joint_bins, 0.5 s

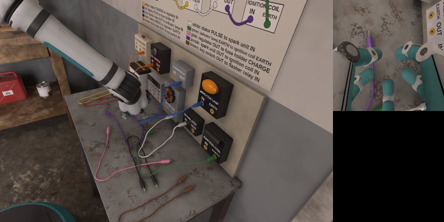R joints 34 29 105 58 52 -13, 619 -174 83, 50 47 -73, 54 -83 -16, 41, tips 0 -28 147, 27 -9 147, 17 23 147, -17 23 146, -27 -9 146. Torso joints 563. Base. Camera 216 -711 553, 59 55 -59, 71 -70 5

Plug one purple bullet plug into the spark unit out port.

124 151 95 100 166 115 65 128 125 127 130 128 128 129 130 128 127 129 128 127 128 128 128 128 128 128
